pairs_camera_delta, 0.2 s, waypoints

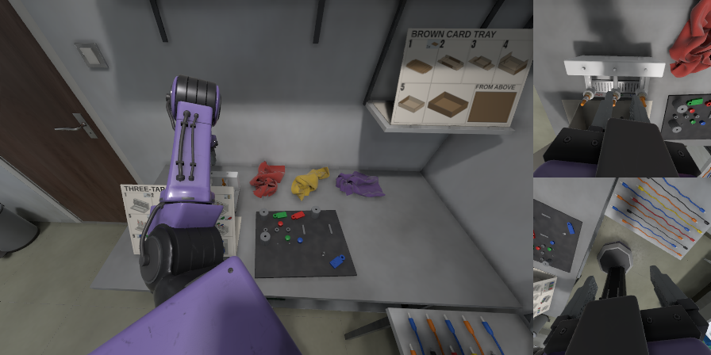R 371 208 203, 0 70 71, 60 57 -56, 94. L -256 -78 853, 0 70 71, 98 14 -14, 32. Base. Head 53 45. Camera 783, 0 -70 -71

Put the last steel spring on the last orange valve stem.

R: position x=+0 y=-1 z=+1 rotation rx=-0.1 ry=+0.0 rz=+0.0 | L: position x=+44 y=-42 z=+34 rotation rx=-0.3 ry=+11.6 rz=+11.7 | base forward=+0 left=+0 turn_left=+0.0
